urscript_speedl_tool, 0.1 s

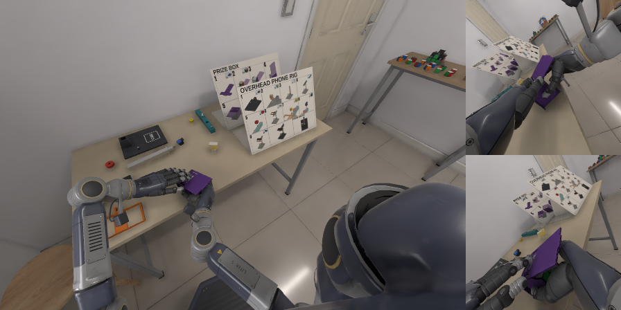R -156 561 340, -71 31 63, 66 0 75, 62, tips 15 12 124, 23 88 126, 7 89 125, -10 41 61, -22 40 55. L -235 566 295, 15 98 12, -76 19 -62, 31, tips 55 -104 74, 27 -146 93, 4 -154 102, -18 -145 97, -40 -123 85. Base. Camera 603, 0 75 66, 100 0 0

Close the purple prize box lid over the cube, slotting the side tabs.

speedl(in_tool([0.000, 0.000, 0.000, 0.00, 0.00, 0.00]), a=5) # right
rq_move(87) # right
set_thumb([0.000, 0.000, 0.000]) # right
set_index([0.000, 0.000, 0.000]) # right
set_middle([0.000, 0.000, 0.000]) # right
set_ring([0.000, -0.005, 0.026]) # right
set_little([-0.001, -0.005, 0.020]) # right
speedl(in_tool([0.001, 0.001, -0.005, 0.00, 0.00, 0.00]), a=5) # left
rq_move(183) # left
set_thumb([0.000, 0.000, 0.000]) # left
set_index([-0.001, 0.004, 0.010]) # left
set_middle([0.000, 0.000, 0.000]) # left
set_ring([0.000, 0.000, 0.000]) # left
set_little([0.000, 0.000, 0.000]) # left
set_base([0.000, 0.000, 0.00])
